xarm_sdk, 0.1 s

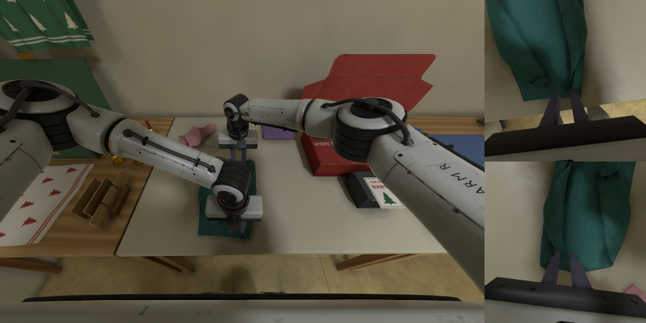R 552 13 41, 0 0 -100, 1 100 0, 23. L 311 17 38, 0 0 -100, -1 -100 0, 24. Base. Head 0 50. Camera 147 0 548, 64 0 -77, 0 -100 0
right.set_servo_cartesian([552.5, 12.5, 40.6, -179.9, 0.0, 179.5])
right.set_gripper_position(155)
left.set_servo_cartesian([310.6, 17.5, 38.4, 179.8, 0.1, -0.6])
left.set_gripper_position(156)
base.move(0.0, 0.0, 0.0)
head.move(-0.1, 49.9)

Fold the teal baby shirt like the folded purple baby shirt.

right.set_servo_cartesian([551.1, 13.7, 50.6, -179.8, -0.1, 179.5])
right.set_gripper_position(185)
left.set_servo_cartesian([310.7, 20.1, 48.1, 179.8, 0.2, -0.6])
left.set_gripper_position(190)
base.move(0.0, 0.1, 0.0)
head.move(-0.1, 49.8)
